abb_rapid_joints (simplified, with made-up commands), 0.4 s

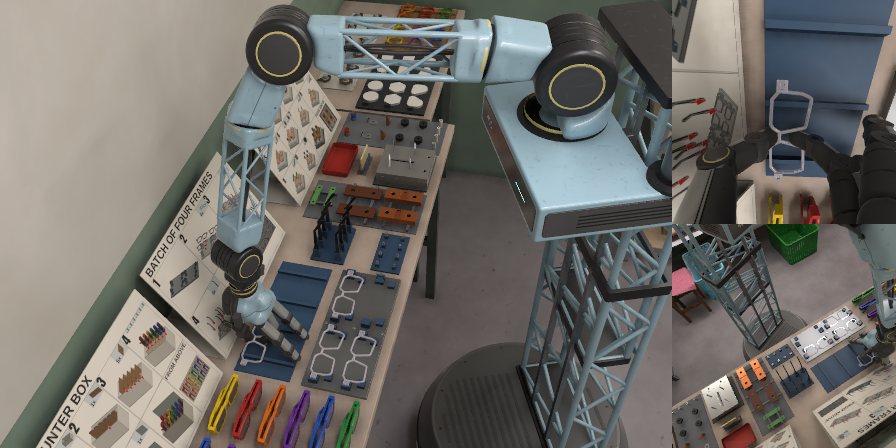R joints 11 79 14 89 -50 18 -118, 702 0 27, 0 0 -100, -92 39 0, 14, tips 0 -21 175, 30 108 170, 0 17 177, -30 108 170. Torso joints 860. Camera 532 1026 1390, -3 -71 -71, -99 11 -7
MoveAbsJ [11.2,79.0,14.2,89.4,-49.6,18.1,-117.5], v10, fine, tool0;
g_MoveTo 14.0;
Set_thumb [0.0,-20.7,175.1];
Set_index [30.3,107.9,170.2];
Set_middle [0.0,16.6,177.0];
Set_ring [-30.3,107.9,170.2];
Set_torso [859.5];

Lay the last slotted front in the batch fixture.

MoveAbsJ [11.6,76.1,14.5,92.3,-49.5,18.3,-117.2], v80, fine, tool0;
g_MoveTo 0.0;
Set_thumb [0.0,-17.0,174.2];
Set_index [30.3,105.9,170.6];
Set_middle [0.0,11.5,175.2];
Set_ring [-30.3,105.9,170.6];
